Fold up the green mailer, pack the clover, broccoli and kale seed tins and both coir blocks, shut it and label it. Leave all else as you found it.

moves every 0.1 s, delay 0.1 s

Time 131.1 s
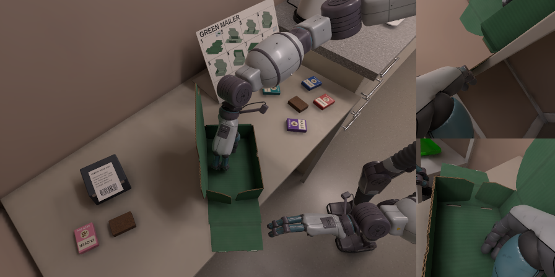C553 R522700378516598508449515415047t521524653i530591655m506592654e613617460 L572731319444583494582556509119t521545630i530341631m506340632e735684317

Rm500508503 L460501501
L469501499
L484501500
L496494500m500499499
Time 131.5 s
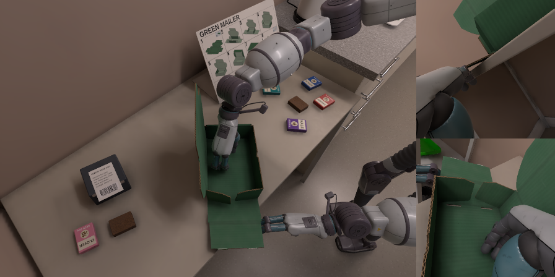C553 R522700378516598508449515415047t521524653i530591655m506591654e613617460 L557731319444583495582556509119t521545630i530341631m506340632e721685316

L500482499499501499500
L499472499499502498500e500496470
L499468500500503496500e497493461
L499466502501503494500i500498499e491491455
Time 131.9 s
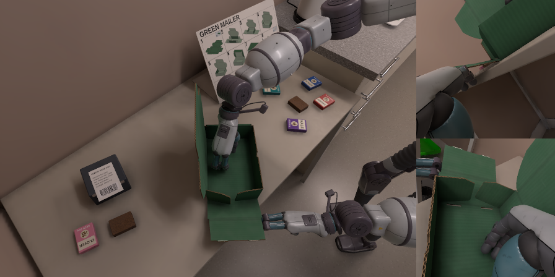C553 R522700378516598508449515415047t521524653i530591655m506592654e613617460 L556724319445583495583555507119t521545630i530342632m506340631e721684310

Rm500507503 L500464504501504491500i500497498e486489452
L502474505501504491500e486490461
L500486503i500498498
Li500498498
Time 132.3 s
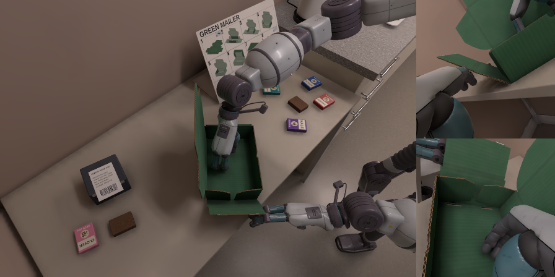C553 R522700378516598508449515415047t521524653i530591655m506592655e613617460 L557711320453588498588547504119t521545630i530341631m506339631e716681294

Rm500506503
hold
L498497498500501499500t500496503i501503504m500504504
L495490495500503497500t500493506i501507507m500507507
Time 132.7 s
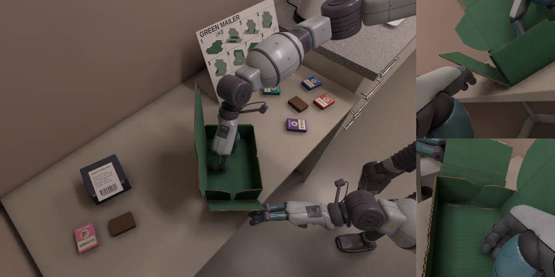C553 R522700378516598508449515415047t521524653i530591655m506592655e613617460 L557710321454589499589546503119t521545630i529340630m506339631e715680292

L494484494499505495500t500490510i500510510m500510510
L494482496500505495500t500489509i500511509m500511509
L496483499500505495500t500489508i500511509m500511509
L496483500500504495500t500491506i501511508m500511508
